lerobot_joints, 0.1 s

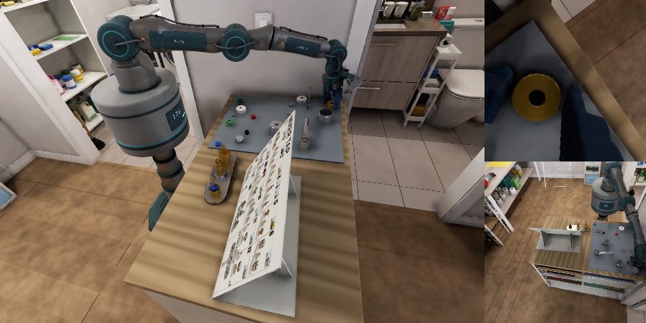R joints -16 91 15 1 61 158, 835 229 23, 21 8 -97, 60 -80 7, 54. Torso joints 305. Base. Camera 694 -761 615, -23 68 -70, 97 24 -8
{"j1.pos": -15.6, "j2.pos": 91.1, "j3.pos": 14.9, "j4.pos": 1.2, "j5.pos": 60.7, "j6.pos": 157.9, "grip.pos": 60, "t1.pos": 305.0, "forward.pos": 0.0, "left.pos": 0.0, "turn_left.pos": 0.0}

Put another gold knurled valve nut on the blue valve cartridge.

{"j1.pos": -15.6, "j2.pos": 90.5, "j3.pos": 16.2, "j4.pos": 1.2, "j5.pos": 60.1, "j6.pos": 157.9, "grip.pos": 60, "t1.pos": 305.0, "forward.pos": 0.0, "left.pos": 0.0, "turn_left.pos": 0.0}
